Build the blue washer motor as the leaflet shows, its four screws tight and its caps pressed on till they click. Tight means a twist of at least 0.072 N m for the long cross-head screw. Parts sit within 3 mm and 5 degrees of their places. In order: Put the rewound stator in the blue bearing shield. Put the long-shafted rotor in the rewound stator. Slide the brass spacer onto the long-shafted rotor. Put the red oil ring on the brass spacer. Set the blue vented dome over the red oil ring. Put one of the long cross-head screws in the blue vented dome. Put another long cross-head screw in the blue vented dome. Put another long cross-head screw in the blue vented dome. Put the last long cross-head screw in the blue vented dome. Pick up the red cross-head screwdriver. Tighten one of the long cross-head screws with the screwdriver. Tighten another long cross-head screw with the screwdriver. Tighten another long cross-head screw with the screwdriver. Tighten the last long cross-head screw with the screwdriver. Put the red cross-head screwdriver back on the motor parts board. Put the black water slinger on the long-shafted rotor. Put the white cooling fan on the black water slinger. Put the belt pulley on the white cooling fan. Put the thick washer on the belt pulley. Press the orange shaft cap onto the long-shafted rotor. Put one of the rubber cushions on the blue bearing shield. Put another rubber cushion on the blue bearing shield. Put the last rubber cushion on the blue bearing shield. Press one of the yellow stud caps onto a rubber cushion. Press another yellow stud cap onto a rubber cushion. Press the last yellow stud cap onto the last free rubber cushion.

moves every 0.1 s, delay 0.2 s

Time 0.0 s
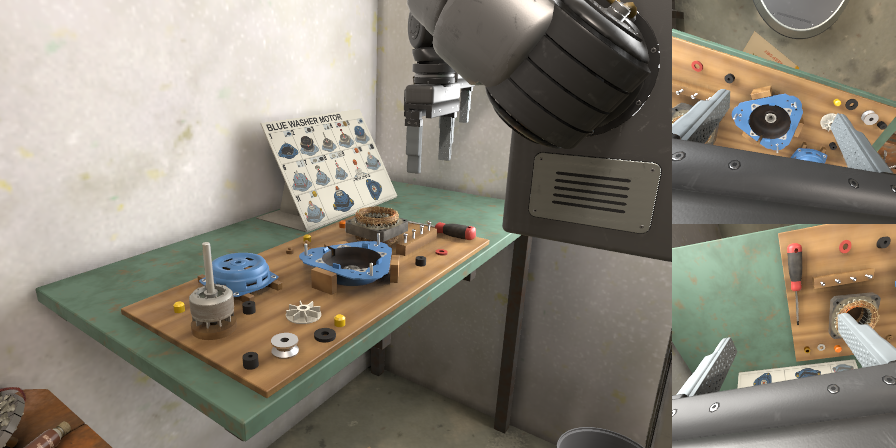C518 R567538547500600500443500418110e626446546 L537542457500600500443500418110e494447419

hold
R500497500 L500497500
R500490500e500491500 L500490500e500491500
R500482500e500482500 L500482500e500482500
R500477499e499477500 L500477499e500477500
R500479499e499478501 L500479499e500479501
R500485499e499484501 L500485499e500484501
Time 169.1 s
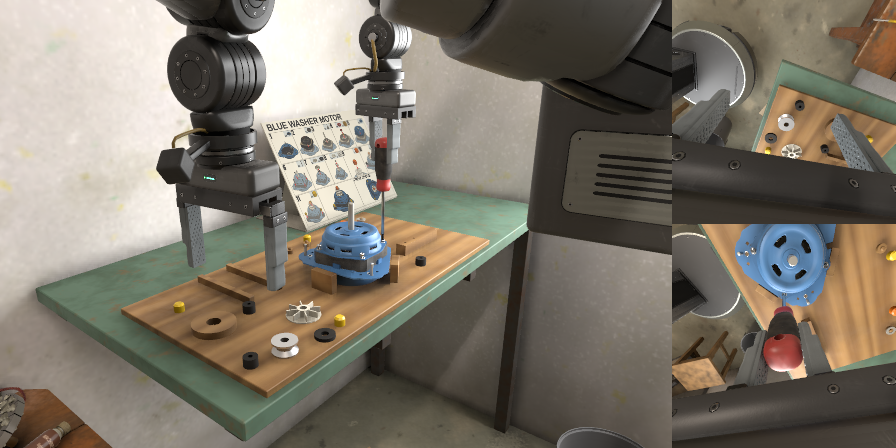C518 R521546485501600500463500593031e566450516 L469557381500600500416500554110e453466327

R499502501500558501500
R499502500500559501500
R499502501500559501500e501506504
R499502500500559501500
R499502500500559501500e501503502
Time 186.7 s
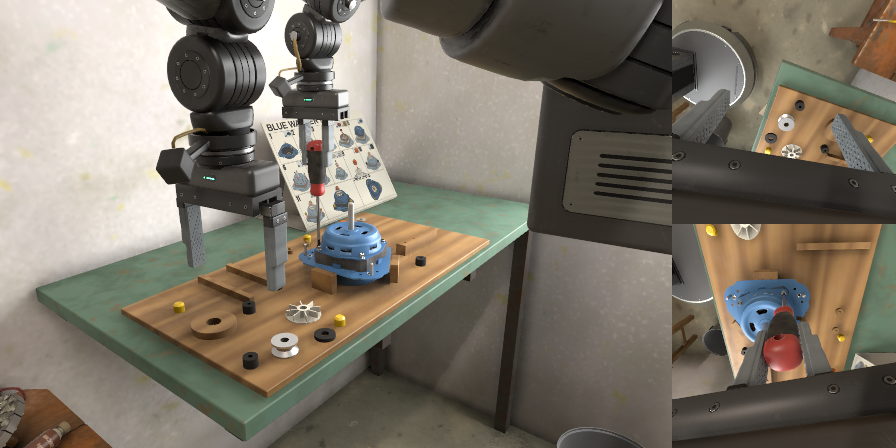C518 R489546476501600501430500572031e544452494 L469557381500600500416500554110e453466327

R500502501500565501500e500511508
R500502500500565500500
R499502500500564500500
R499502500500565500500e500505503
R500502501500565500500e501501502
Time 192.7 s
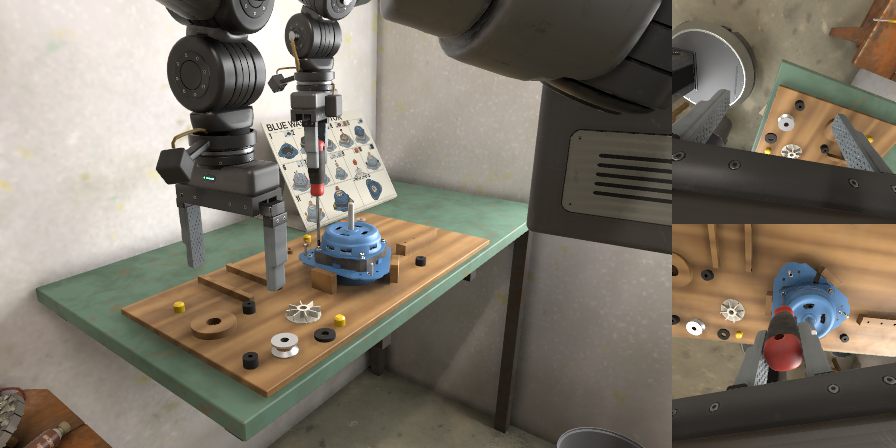C518 R489546476501600499563500578031e543458499 L469557381500600500416500554110e453466327

R500502500500565500500e500501501
R500502501500565500500
R500502501500565500500e501500501
R500502501500565500500e500499499
R500502500500565500500e500498499
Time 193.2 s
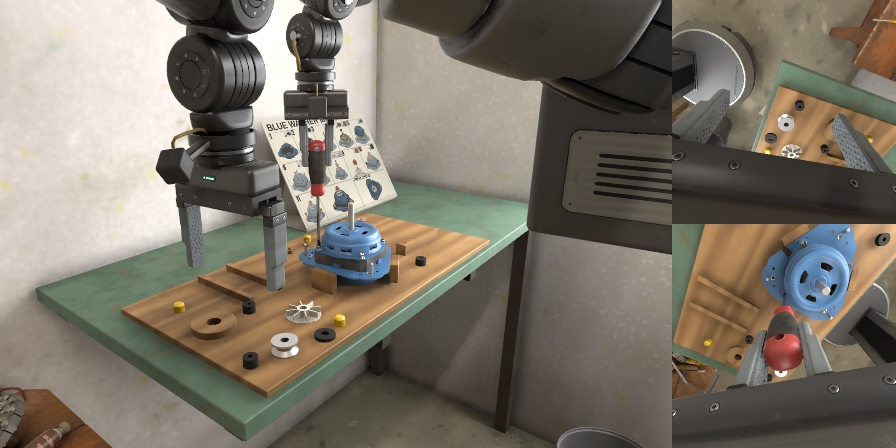C518 R489546476500600499599500487031e544459500 L469557381500600500416500554110e453466327

R500502500500565499500e499501500
R500502501500565499500e499501499
R500502501500564500500e500499499
R501502500500565500500e499501499
R501502500500564500500
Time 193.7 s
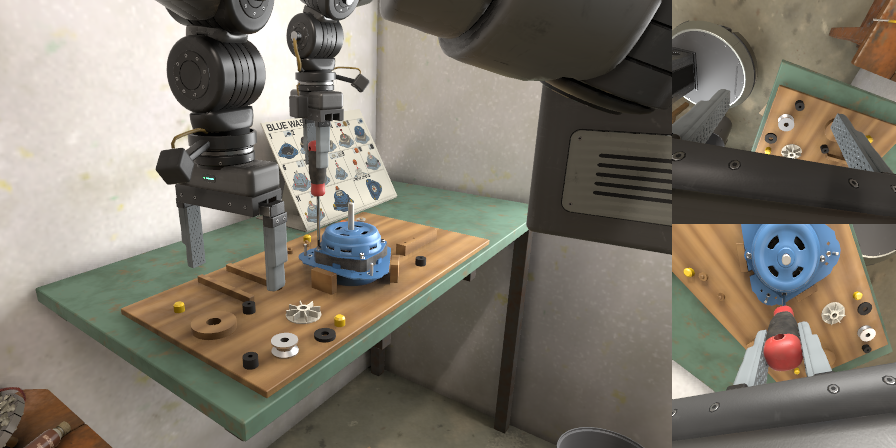C518 R489546476499600500532500405031e544458500 L469557381500600500416500554110e453467327

R500502500500551500500
R500502500499528500500
R500502500
hold
hold
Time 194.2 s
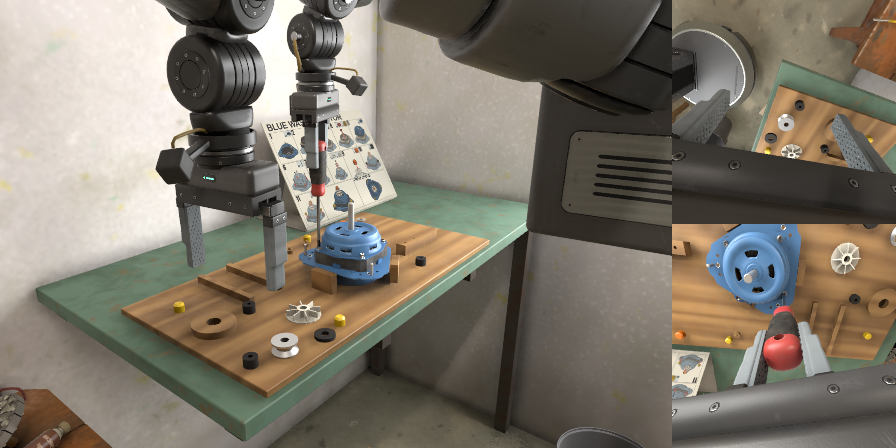C518 R489546476499600501465500406031e544461501 L469557381500600500416500554110e453466327

R500499500e500494497
R500497500500497499500e501490495
R500497500500476500500e501489495
R500498499500452500500
R501499500500439500500
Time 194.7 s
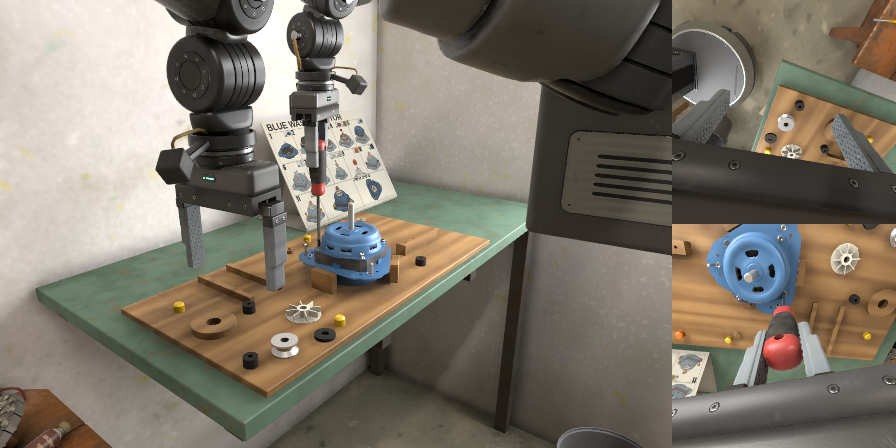C518 R489545476499600500476500403031e544458499 L469557381500600500416500554110e453467327

R501500500500437500500e502485492
R500499500500436500500
R500499500500436500500
R500499500500437500500
R500499500500436500500
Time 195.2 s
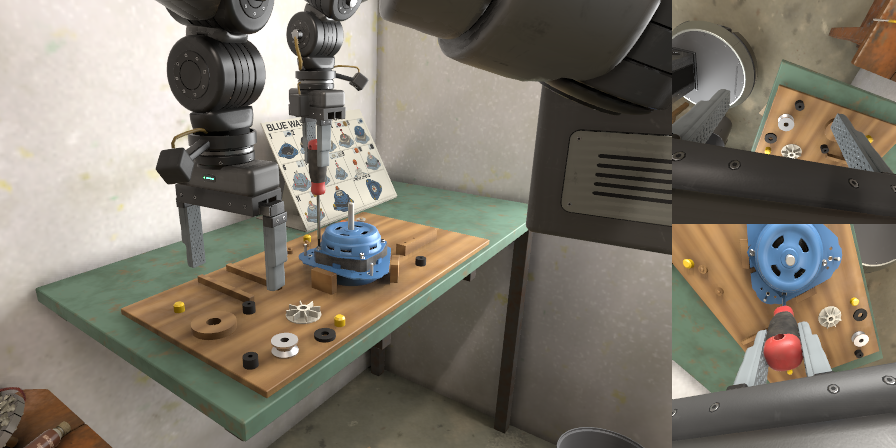C518 R489545476500600499576500435031e545452496 L469557381500600500416500554110e453466327

R500499500500436500500
R501500500500436501500e500495496
R501500500500437501500e499501500
R501500500500436500500
R500500500500437500500e498500498
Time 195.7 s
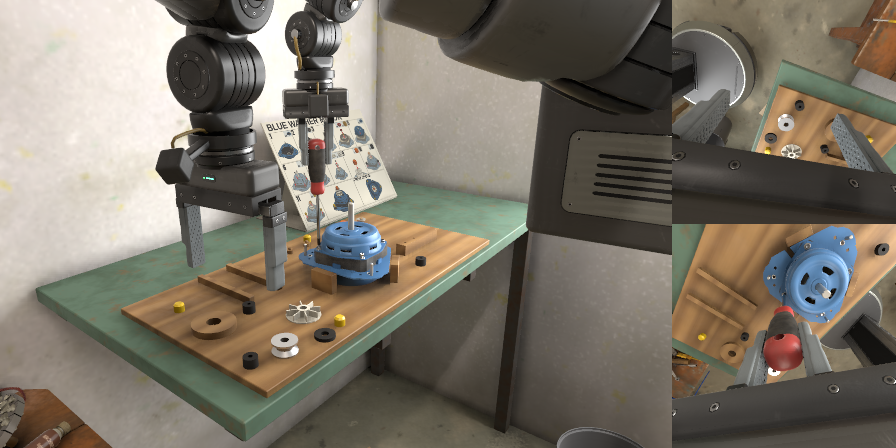C518 R489545476500600499587500550031e545449493 L469557381500600500416500554110e453466327

R500499500500437500500e499502500
R500500500500436500500e499502500
R500499501500435500500e500500499
R500499500500436500500e500499499
R500500500500436500500e500499499
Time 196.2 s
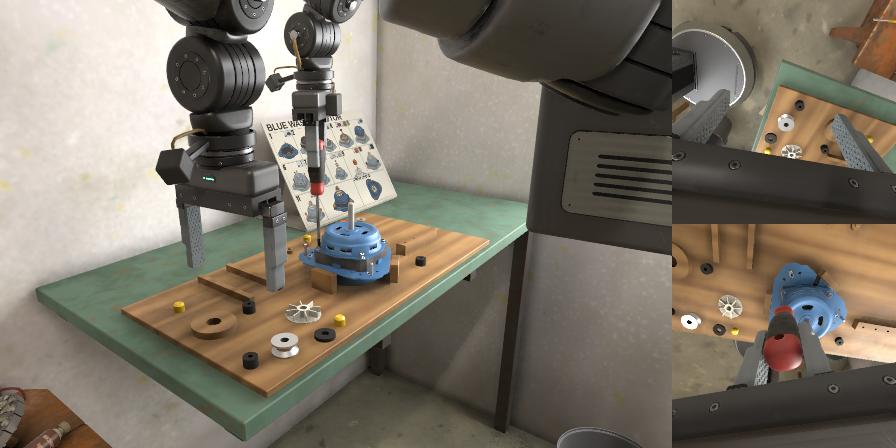C518 R489545476501600500493500600031e544449492 L469557381500600500416500554110e453466327

R500500500500437500500e500500501
R500499500500436500500
R501500500500436500500e501499500
R501500500500440500500e501500501
R501502500500461500500
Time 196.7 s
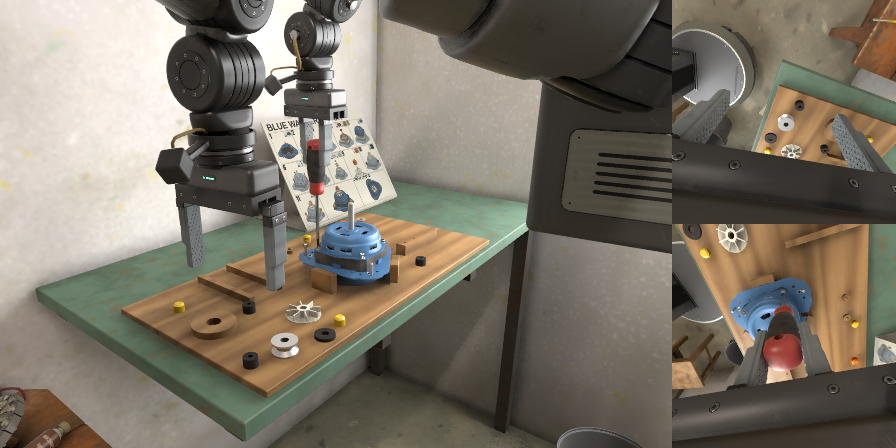C518 R489545476500600501407500538031e544448492 L469557381500600500416500554110e453466327

R500504500499488500500e499507505
R500504500500522500500e498513508
R499502500500548500500e498515510
R499502500500562500500
R500502500500564501500
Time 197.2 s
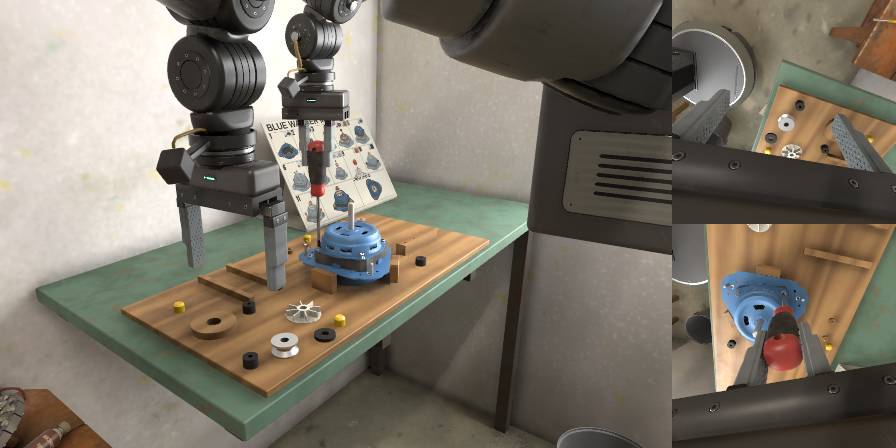C518 R489546476501600501416500554031e544452494 L469557381500600500416500554110e453466327

R500502500500565501500e500512509
R500502501499565501500
R500502501500565501500e500511507
R500502500500565500500e500507504
R499502500500565500500e500505503
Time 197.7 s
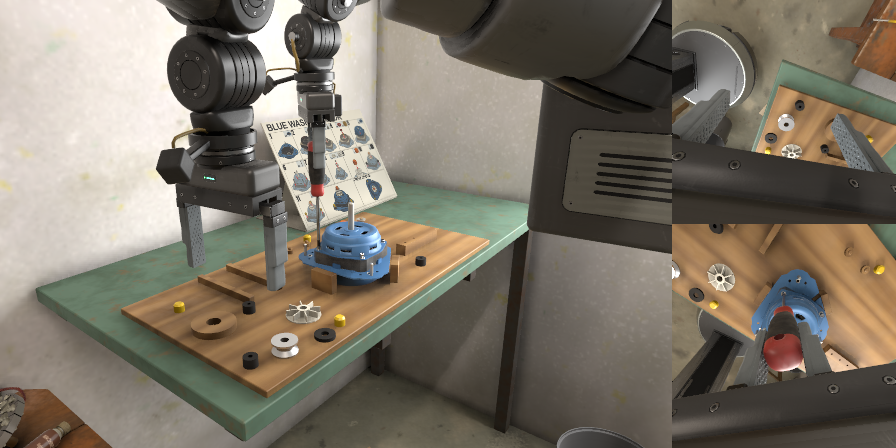C518 R489546476501600500512500599031e543458498 L469557381500600500416500554110e453466327

R500502500500565500500e500502502
R500502500500565500500e501501502
R500502501500565500500e501500501
R500502501500565500500
R500502500500565500500e500501501
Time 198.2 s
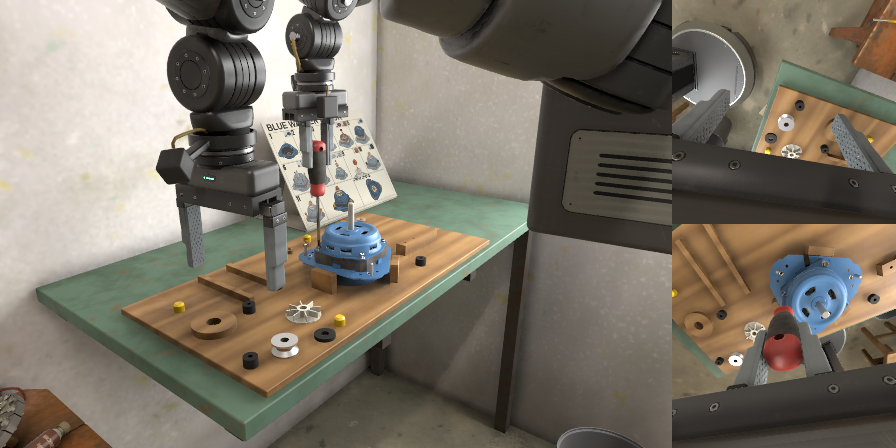C518 R489546476500600498595500532031e544458499 L469557381500600500416500554110e453466327

R500502500500565499500
R500502500500565499500e499499498
R500502500500565500500e500500500
R500502500500565500500e500498499
R500502500500564500500e499502500
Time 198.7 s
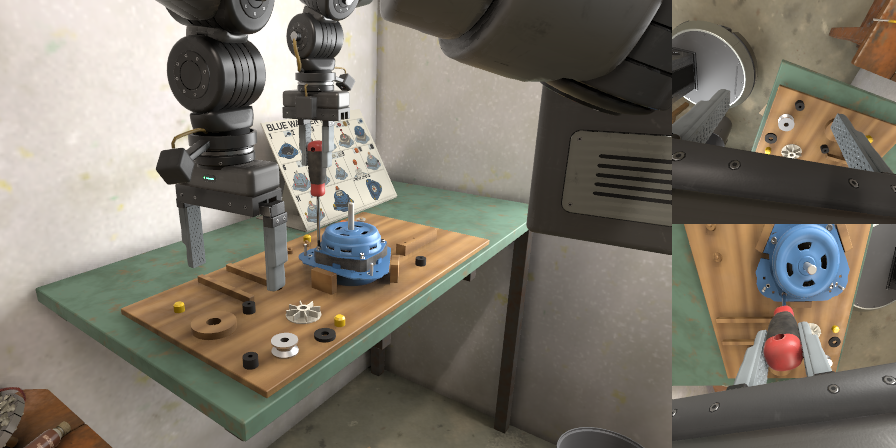C518 R489546476499600499570500428031e544459500 L469557381500600500416500554110e453466327

R500502501500565499500e499500498
R500502501500565500500
R500502500500561500500e498507502
R500502500500540500500
hold
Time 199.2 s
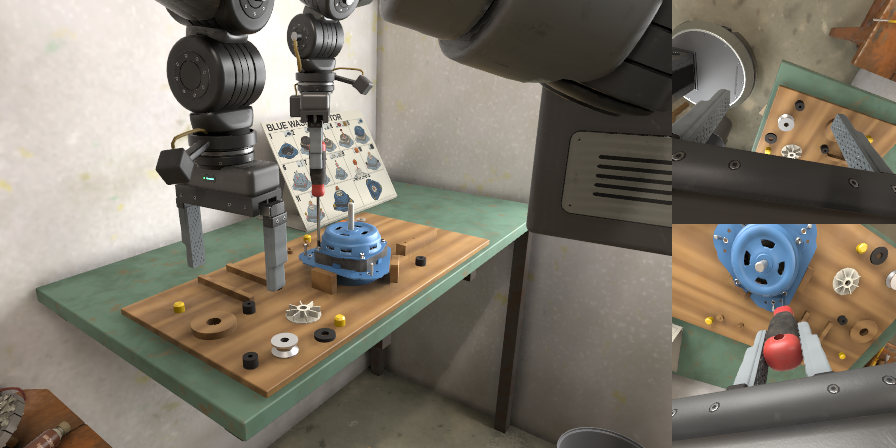C518 R489546476499600501479500402031e544460500 L469557381500600500416500554110e453466327

R500502500499504500500
hold
hold
R500499499
R500497499500496500500e501493497
R500497500500475500500e502488495
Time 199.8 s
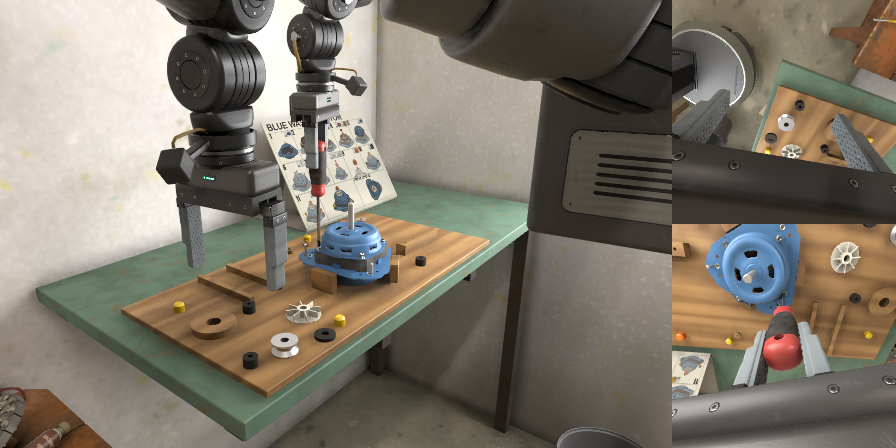C518 R489546476499600500464500407031e544461501 L469557381500600500416500554110e453466327

R501498500500452500500
R501499499500440500500
R501499499500437500500e502486493
R500499500500436500500
R500499501500436500500
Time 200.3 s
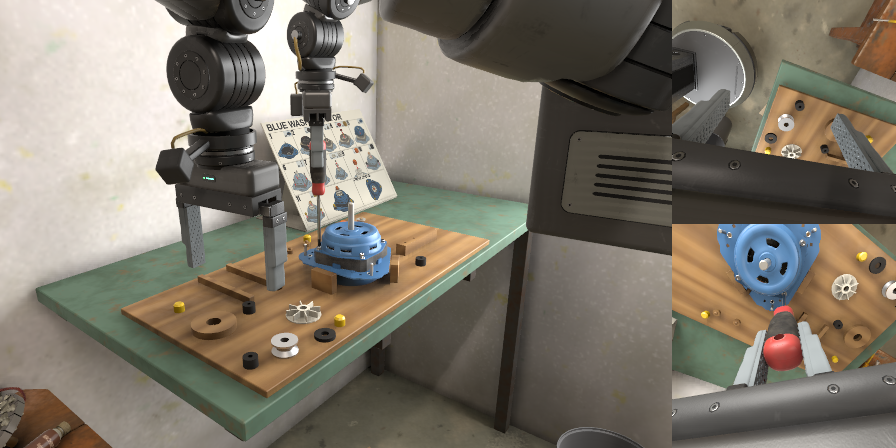C518 R489545476499600499540500408031e545455498 L469557381500600500416500554110e453466327

R500499500500436500500e501486490
R500500500500437500500
R500499500500437501500
R500500500500436501500e500498498
R501500500501436500500e499501499
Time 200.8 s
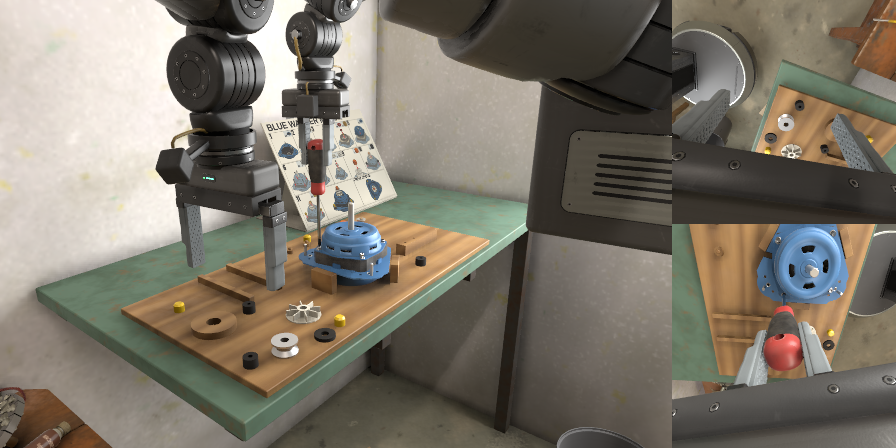C518 R489545476500600499599500485031e545448493 L469557381500600500416500554110e453466327

R501500500500436500500e498501499
R500499500500436500500e499500499
R500499500500436500500e499502500
R501500500500436500500
R500500500500437500500e499499498
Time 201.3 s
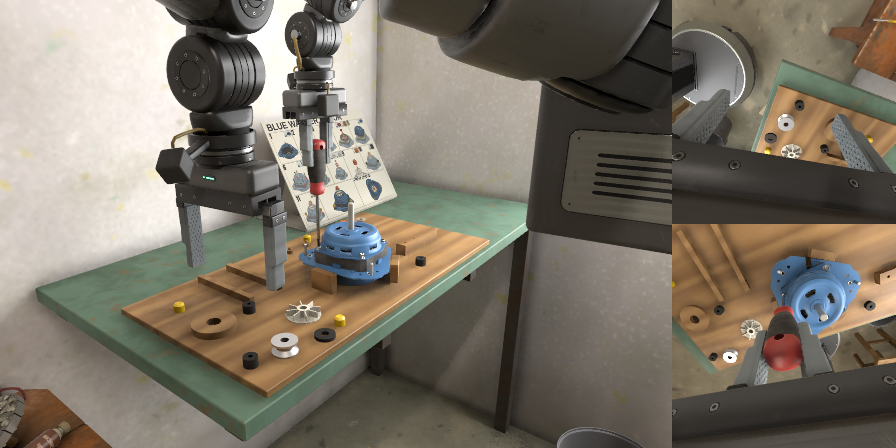C518 R489545476501600499547500588031e544449493 L469557381500600500416500554110e453466327

R500499500500437500500e499501500
R500500500500437500500e500500500
R500500501500436500500e501499500
R500499500500436500500
R501499500500436500500e501499500
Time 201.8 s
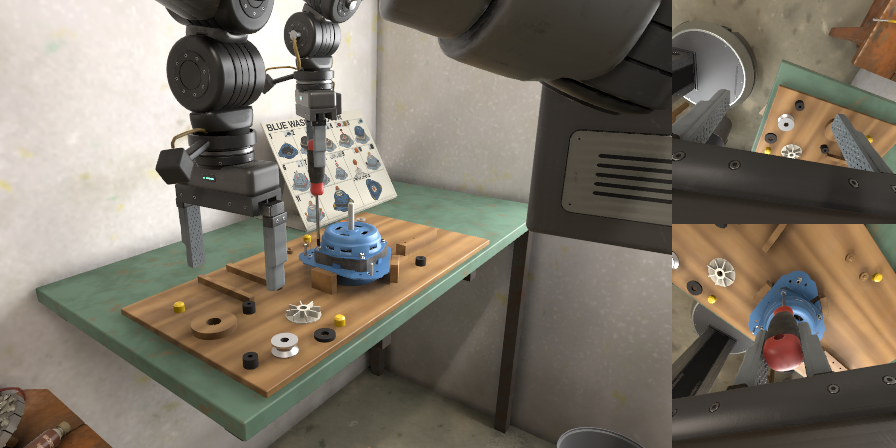C518 R489545476501600500451500587031e544448492 L469557381500600500416500554110e453466327

R500500500500441500500e500502502
R500503500500461500500
R500504501500488500500e498508505
R500504500500521500500e498512508
R500503500500548500500
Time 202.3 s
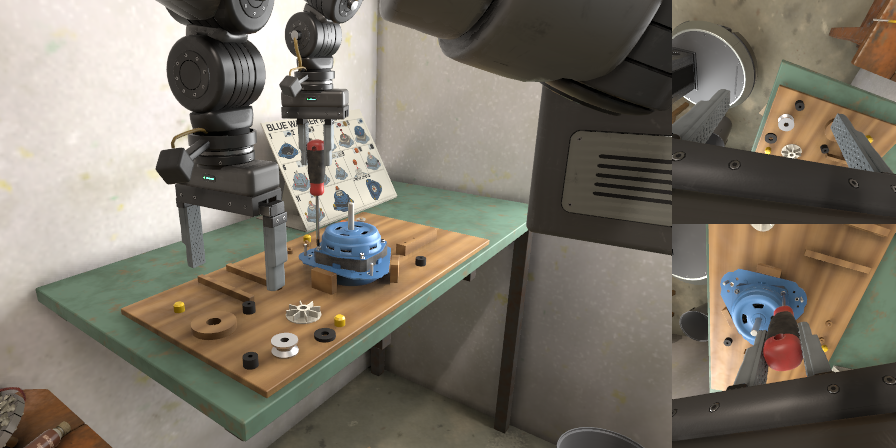C518 R489546476501600501401500516031e544449492 L469557381500600500416500554110e453466327

R500502500500562501500
R500502500500564501500
R500502500500565501500e500511508
R500502501499565501500
R499502501500565500500
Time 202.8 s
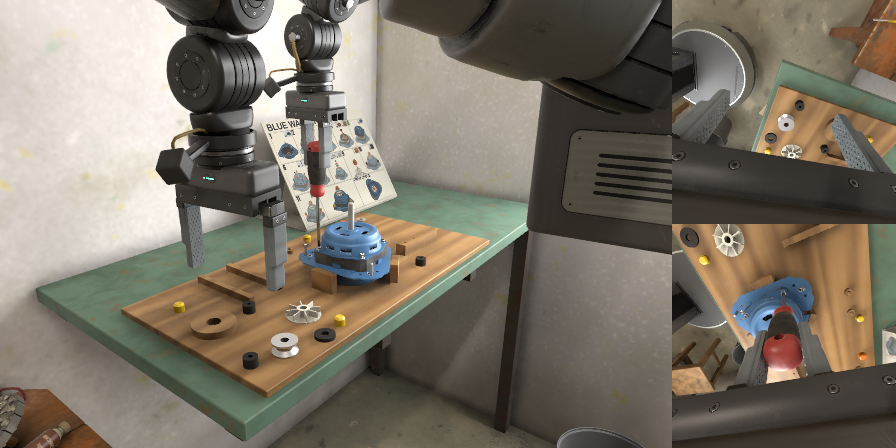C518 R489546476501600501448500585031e543456497 L469557381500600500416500554110e453466327

R499502500500565500500e500506504
R500502500500565500500
R500502500500565501500e502500502
R500502500500565500500
R500502501500564500500e501500501
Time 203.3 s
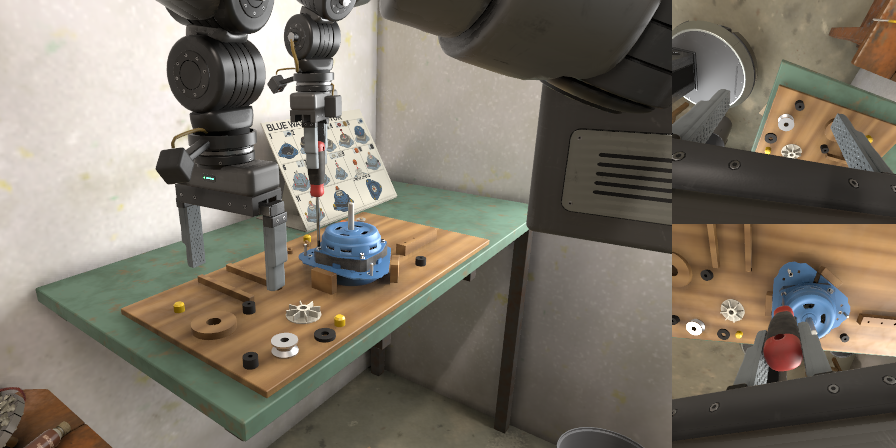C518 R489546476501600499555500584031e543459499 L469557381500600500416500554110e453466327

R500502501500564500500
R500502501500565500500e500499500
R500502500500565499500e499500499
R500502500500565499500e499498498
R500502500500564499500e499502500
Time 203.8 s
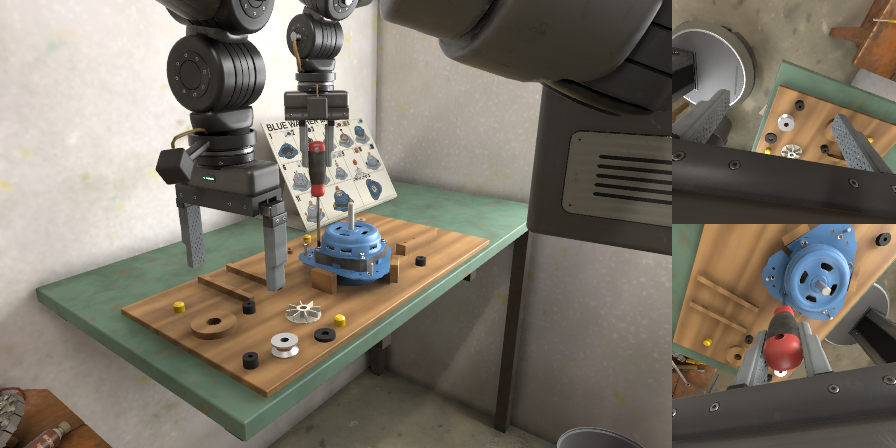C518 R489546476499600498597500476031e544459500 L469557381500600500416500554110e453466327

R500502500500564500500e499500499
R500502500500565500500e499502500
R500502500500565500500e499500499
R500502500500565500500
R500502500500561500500e499505501
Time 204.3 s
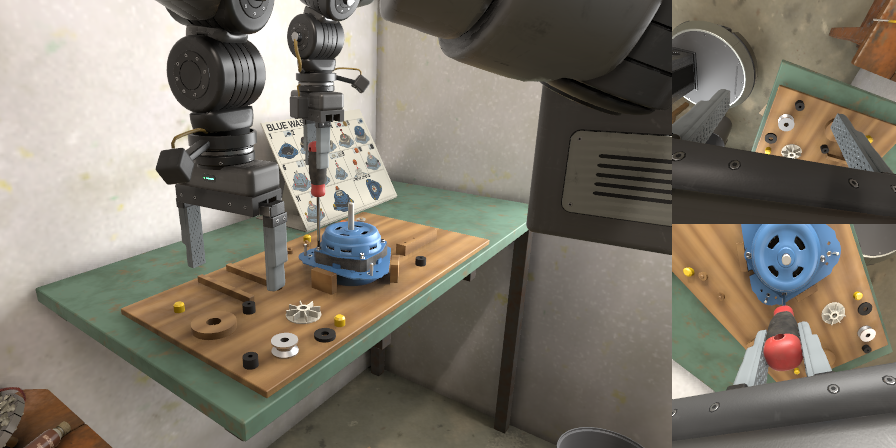C518 R489546476499600500532500405031e544459500 L469557381500600500416500554110e453466327

R500502500499540500500
hold
hold
R500502500
R500502500500501500500
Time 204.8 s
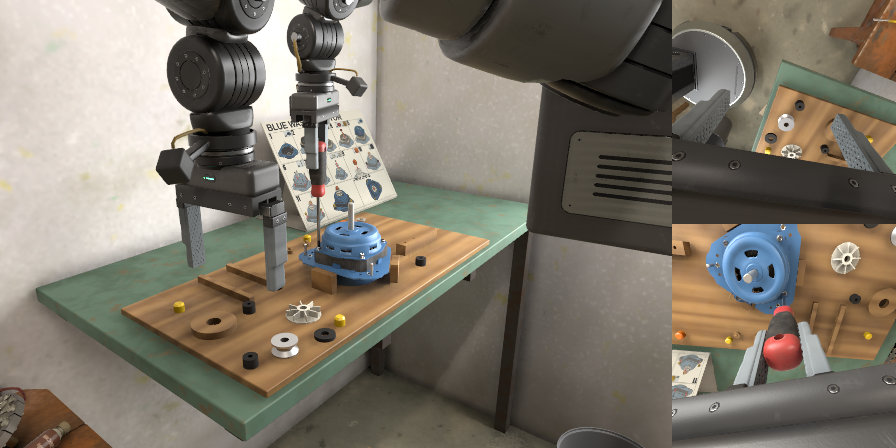C518 R489546476499600501465500406031e544460500 L469557381500600500416500554110e453466327

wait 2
R500499500
R500497500500496500500
R500497500500475500500e502491497
R500498499500452500500
R501499499500440500500
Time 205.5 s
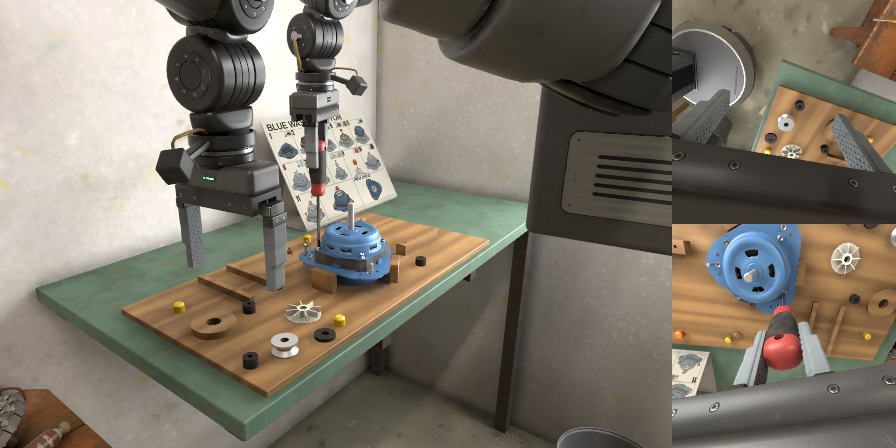C518 R489546476499600500486500401031e544459500 L469557381500600500416500554110e453467327

R501500499500437500500e502486493
R500500500500436500500
R500499500500437500500
R500499500500436500500
R500499500500437500500e500486489
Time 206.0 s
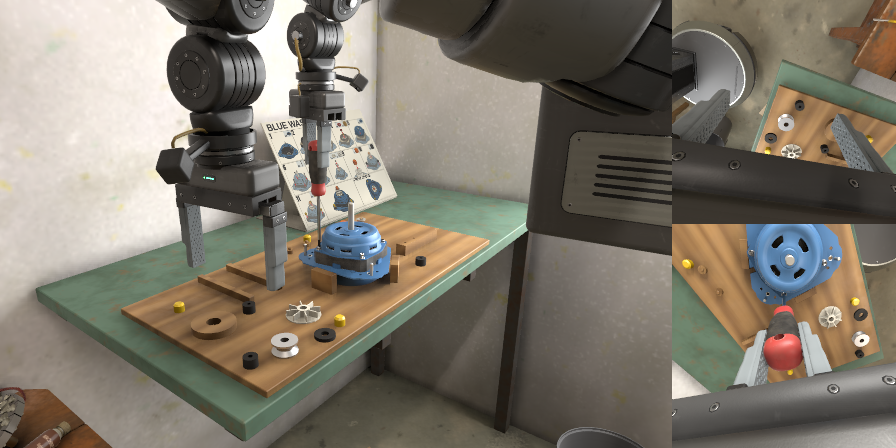C518 R489546476499600499576500435031e545453497 L469557381500600500416500554110e453466327

R500499500500436500500e500490492
R501499500500436500500e500495496
R501500500500436500500e499500498
R500500501500436500500e499500498
R500500501500436501500e499499498
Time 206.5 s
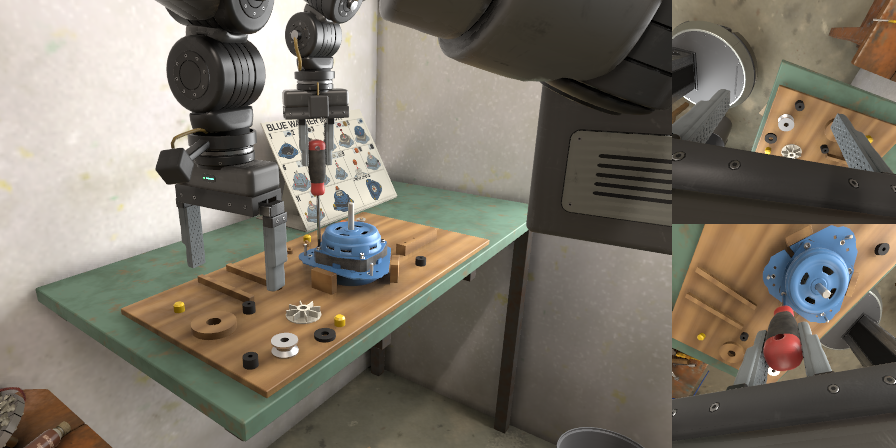C518 R489546476501600499587500549031e545449493 L469557381500600500416500554110e453466327

R500499500500436501500e499500499
R500499500500436500500e499500499
R500500500500436500500e499499498
R500500500500436500500e499500499
R500500500500437500500
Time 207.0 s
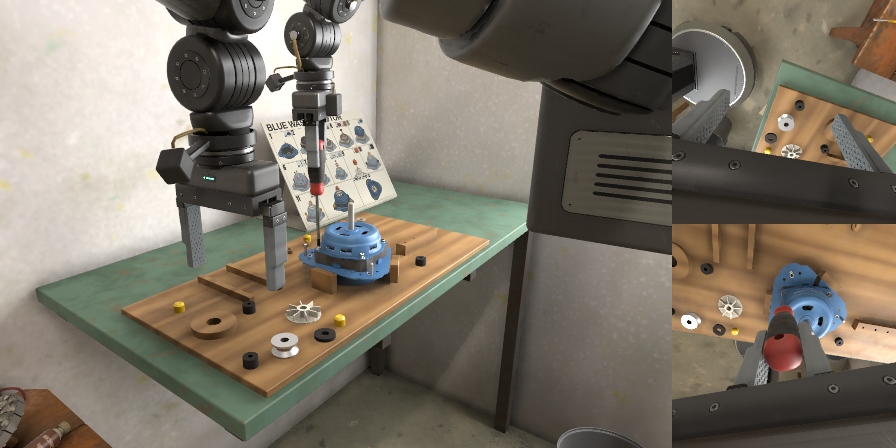C518 R489546476501600500504500600031e544449492 L469557381500600500416500554110e453466327

R501500500500437500500e500499499
R501499500500436500500e501501502
R500499500500436500500
R500500501500440500500e500501501
R500502500500461500500
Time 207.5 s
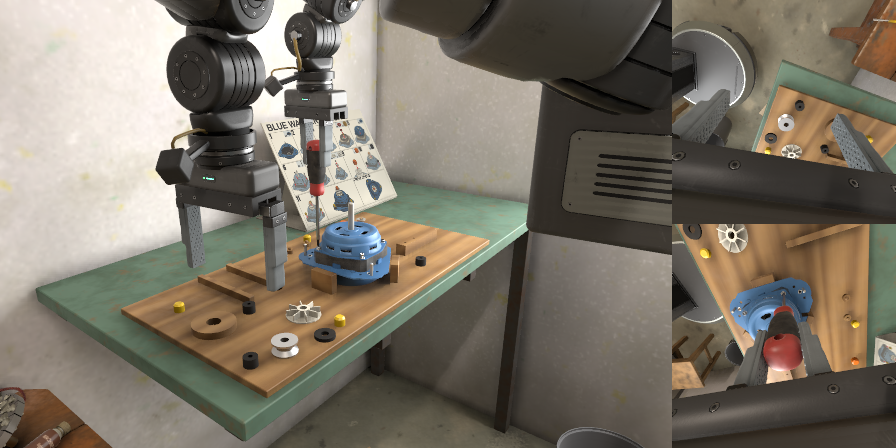C518 R489545476501600501408500538031e544448492 L469557381500600500416500554110e453466327

R501505499500487500500
R500503500500520500500
R500502500500544500500
R500502501499556500500
R500502501499559501500
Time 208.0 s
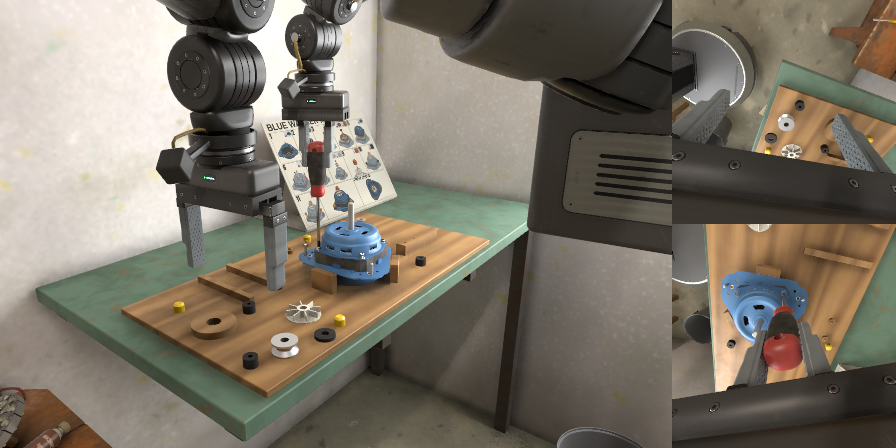C518 R489546476501600502410500543031e543451493 L469557381500600500416500554110e453466327

R500502500500559501500
R500502500500559500500e499510506
R499502500500560500500
R499502500500561500500
R500502500500560500500e500510506
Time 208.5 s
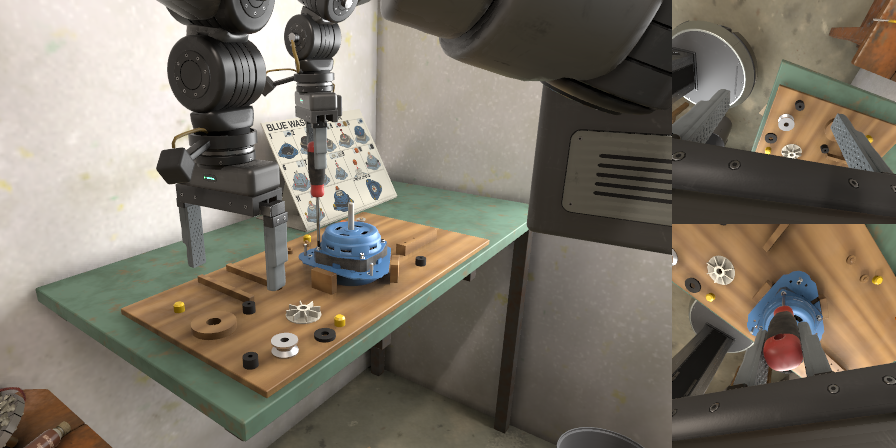C518 R489546476502600500500500600031e543456497 L469557381500600500416500554110e453466327

R500502501500560501500e502502504
R500502501500560501500
R500502500501559500500e501501502
R500502500500559500500e500501501
R500502501500559500500e501499501
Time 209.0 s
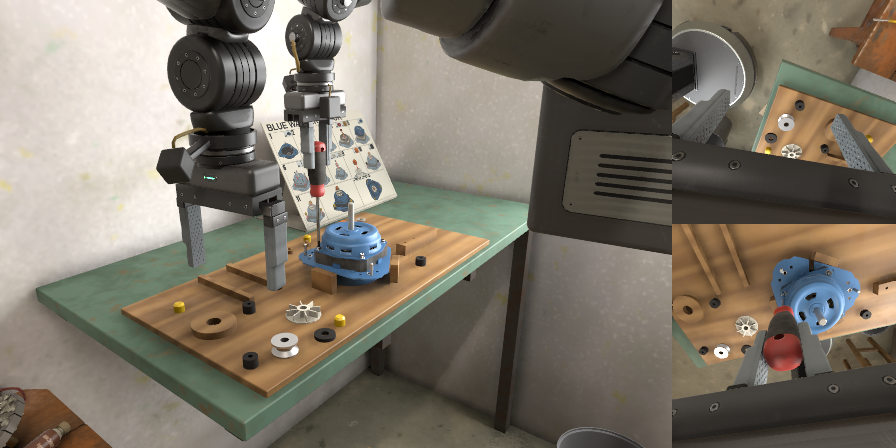C518 R489546476500600499580500560031e544459499 L469557381500600500416500554110e453466327

R500502501500560500500
R500502501500560500500e500500500
R500502501500559499500
R500502500500559499500e499499498
R500502500500560499500e499502500
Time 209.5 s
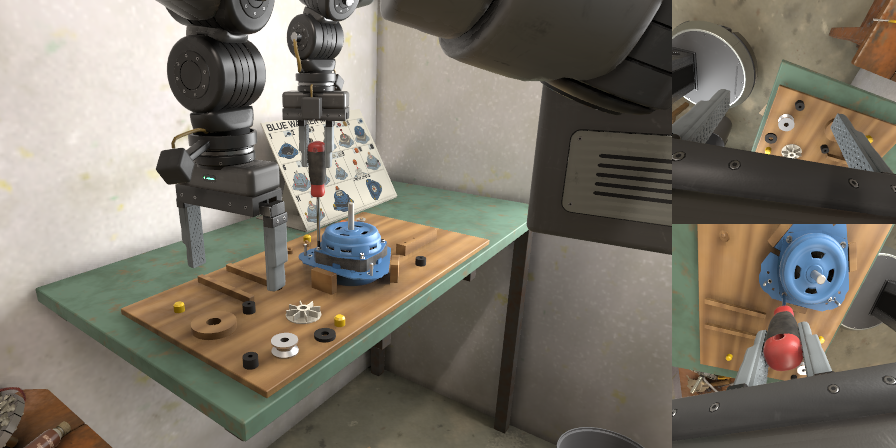C518 R489546476499600499593500463031e544459500 L469557381500600500416500554110e453466327

R500502500500557500500e500497498
R501502500500537500500
R501502500500516500500
hold
R500502501
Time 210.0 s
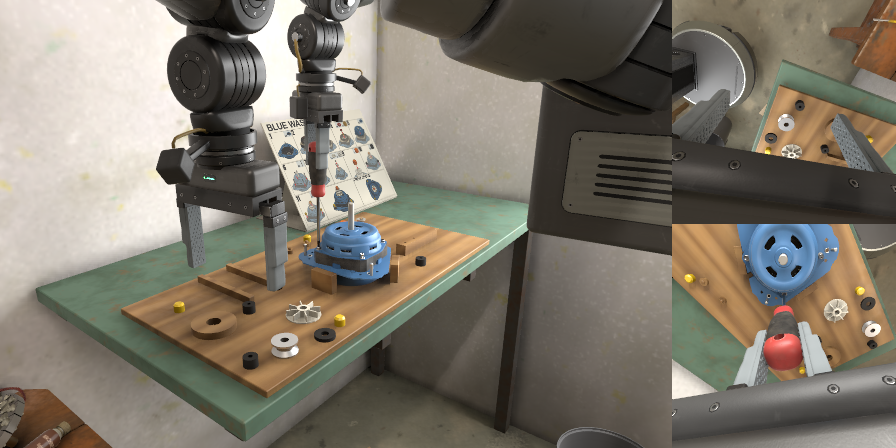C518 R489546476498600500545501411031e544458500 L469557381500600500416500554110e453466327

hold
R500501500
R501499500500498500500
R501497500500494500500
R500497500500491500500
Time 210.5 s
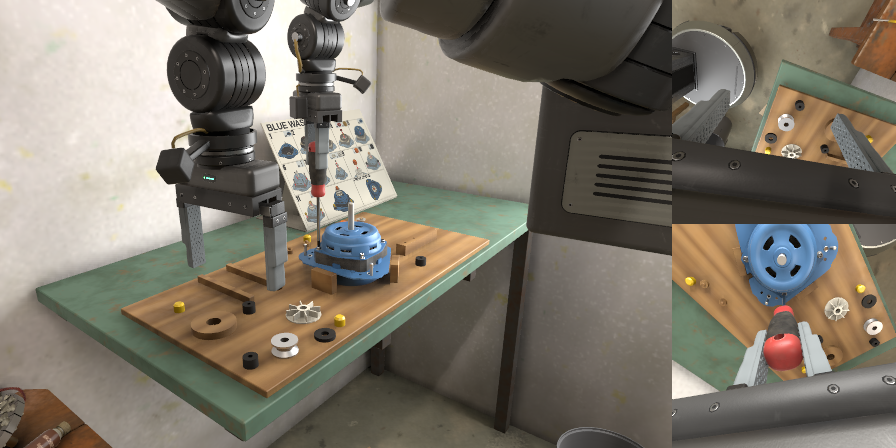C518 R489546476498600500545501411031e544458500 L469557381500600500416500554110e453466327

R500497500500489499500
R500498500500488500500
R500495500500491500500
R501491500500495500500e503490497
R501482500500486500500
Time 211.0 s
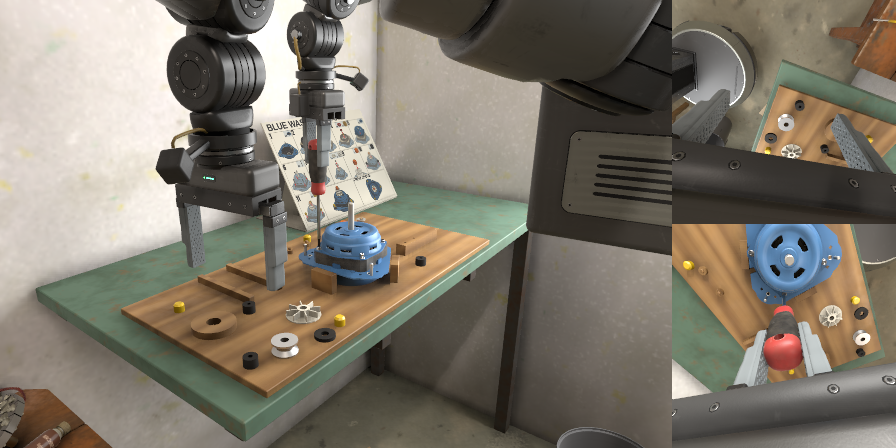C518 R489545476499600499560500420031e545457499 L469557381500600500416500554110e453466327

R502473499500466500500
R504474497500449500500
R507485496500442500500e508477491
R509495495500441500500
R510499495500440500500
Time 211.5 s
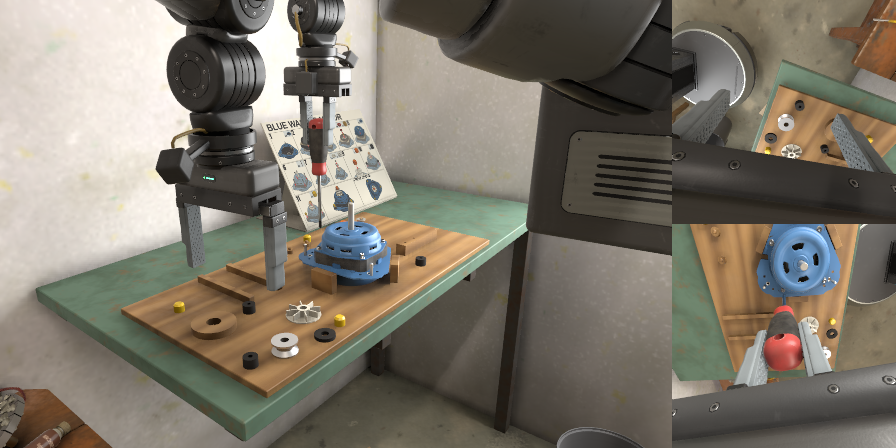C518 R491535475500600499596500470031e548447496 L469557381500600500416500554110e453466327

R510500495500440500500
R510500495500441500500e505486492
R510499494500441500500e506485491
R510499494500441500500
R510499494500441500500e504493498
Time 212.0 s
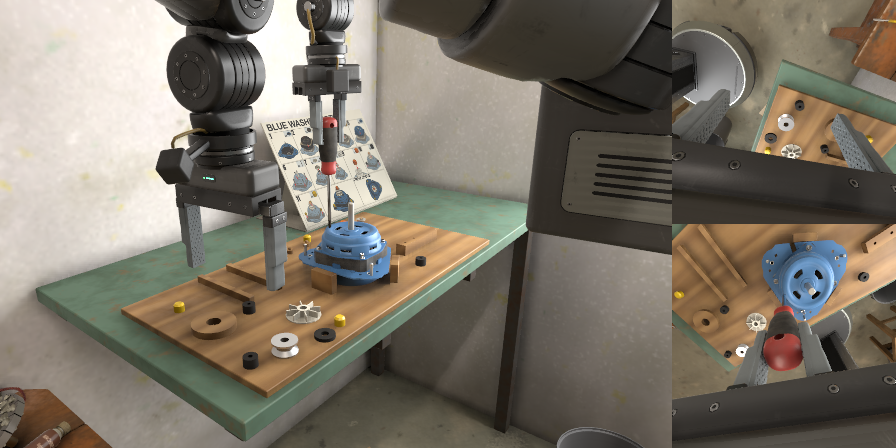C518 R496535472501600499565500576031e551439492 L469557381500600500416500554110e453466327

R510500495500441500500
R510500496500442500500e504497502
R510500495500441500500e504496501
R510499494500441500500e505493497
R510499494500441500500e505494499
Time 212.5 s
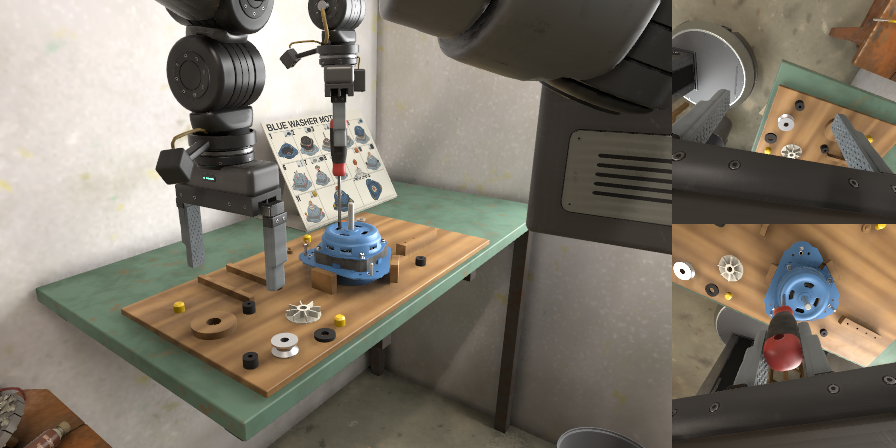C518 R501535470501600500478500598031e553436492 L469557381500600500416500554110e453466327

R510499494500441500500e505496501
R510500495500440499500e504494498
R510500495500440499500e504496500
R510499495500440500500e505497502
R510500494499442500500
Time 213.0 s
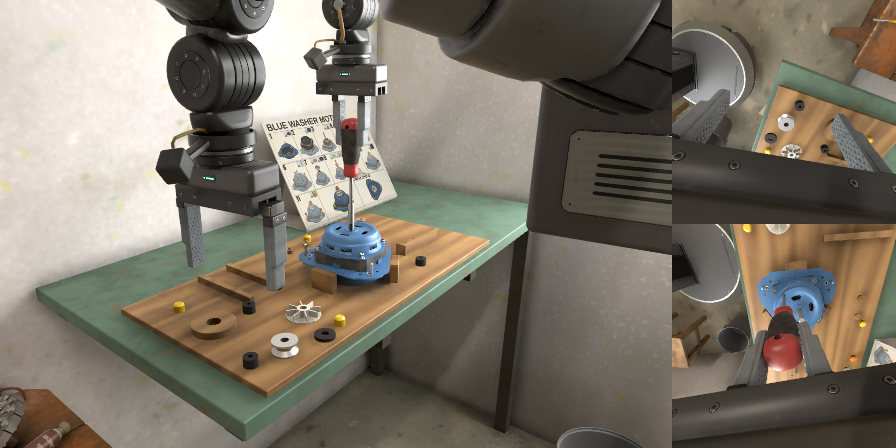C518 R506535466500600501402500520031e555433491 L469557381500600500416500554110e453466327

R510501495500442499500
R508505496500449499500
R504510498500461500500
R501512499500475500500
R500507500500489500500
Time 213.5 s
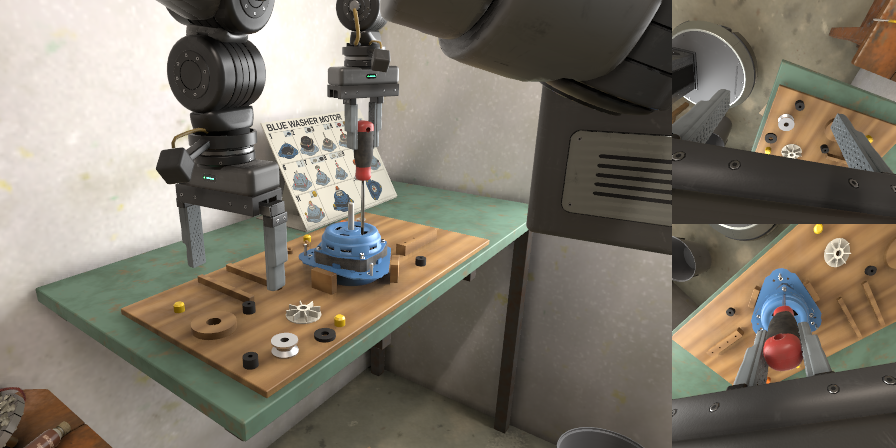C518 R510537464500600501418500443031e556432490 L469557381500600500416500554110e453466327

hold
hold
hold
R500508500
R499517500500499500500
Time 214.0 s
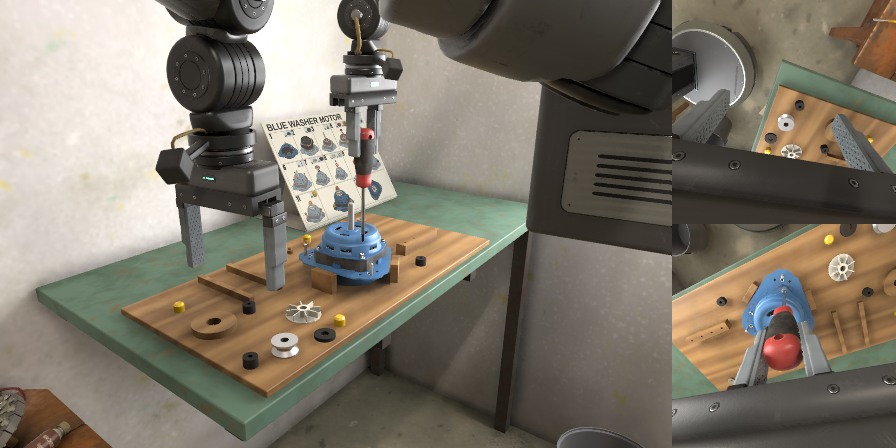C518 R510539464499600501424500435031e556433490 L469557381500600500416500554110e453466327

R499518500
R499512500
R500506500e497502498
hold
hold
